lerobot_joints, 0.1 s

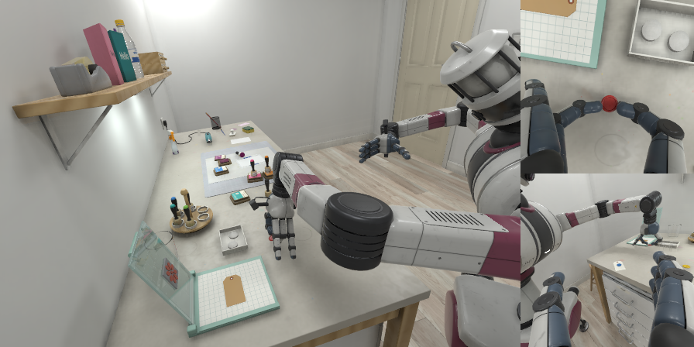R joints 171 86 38 119 -1 -59 -5, 531 -214 161, -1 100 -7, 100 1 -7, 126, tips 0 -75 145, 23 74 147, 0 74 147, -23 74 147. L joints 139 29 79 81 83 92 11, 776 217 36, 16 26 -95, 76 -64 -5, 18, tips 0 22 129, 23 -94 136, 0 -14 131, -23 -93 137. Torso joints 11. Camera 461 718 541, 50 -75 -43, -86 -50 -11
{"right_j1.pos": 170.6, "right_j2.pos": 86.4, "right_j3.pos": 37.7, "right_j4.pos": 118.6, "right_j5.pos": -1.2, "right_j6.pos": -59.4, "right_j7.pos": -5.3, "right_grip.pos": 100, "right_thumb_x.pos": 0.0, "right_thumb_y.pos": -75.3, "right_thumb_z.pos": 145.1, "right_index_x.pos": 23.0, "right_index_y.pos": 73.6, "right_index_z.pos": 146.7, "right_middle_x.pos": 0.0, "right_middle_y.pos": 73.6, "right_middle_z.pos": 146.7, "right_ring_x.pos": -23.0, "right_ring_y.pos": 73.6, "right_ring_z.pos": 146.7, "left_j1.pos": 138.6, "left_j2.pos": 29.2, "left_j3.pos": 79.4, "left_j4.pos": 81.3, "left_j5.pos": 83.2, "left_j6.pos": 92.2, "left_j7.pos": 10.7, "left_grip.pos": 14, "left_thumb_x.pos": 0.0, "left_thumb_y.pos": 21.8, "left_thumb_z.pos": 129.2, "left_index_x.pos": 23.0, "left_index_y.pos": -94.2, "left_index_z.pos": 136.3, "left_middle_x.pos": 0.0, "left_middle_y.pos": -14.0, "left_middle_z.pos": 130.5, "left_ring_x.pos": -23.0, "left_ring_y.pos": -93.4, "left_ring_z.pos": 136.8, "t1.pos": 10.6}

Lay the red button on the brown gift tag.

{"right_j1.pos": 170.6, "right_j2.pos": 86.4, "right_j3.pos": 37.7, "right_j4.pos": 118.7, "right_j5.pos": -1.2, "right_j6.pos": -59.3, "right_j7.pos": -5.3, "right_grip.pos": 100, "right_thumb_x.pos": 0.0, "right_thumb_y.pos": -75.3, "right_thumb_z.pos": 145.1, "right_index_x.pos": 23.0, "right_index_y.pos": 73.6, "right_index_z.pos": 146.8, "right_middle_x.pos": 0.0, "right_middle_y.pos": 73.6, "right_middle_z.pos": 146.8, "right_ring_x.pos": -23.0, "right_ring_y.pos": 73.6, "right_ring_z.pos": 146.8, "left_j1.pos": 139.3, "left_j2.pos": 32.0, "left_j3.pos": 79.7, "left_j4.pos": 81.9, "left_j5.pos": 82.9, "left_j6.pos": 92.4, "left_j7.pos": 6.9, "left_grip.pos": 3, "left_thumb_x.pos": 0.0, "left_thumb_y.pos": 19.9, "left_thumb_z.pos": 128.5, "left_index_x.pos": 23.0, "left_index_y.pos": -98.1, "left_index_z.pos": 132.8, "left_middle_x.pos": 0.0, "left_middle_y.pos": -11.2, "left_middle_z.pos": 129.4, "left_ring_x.pos": -23.0, "left_ring_y.pos": -97.2, "left_ring_z.pos": 133.8, "t1.pos": 10.8}
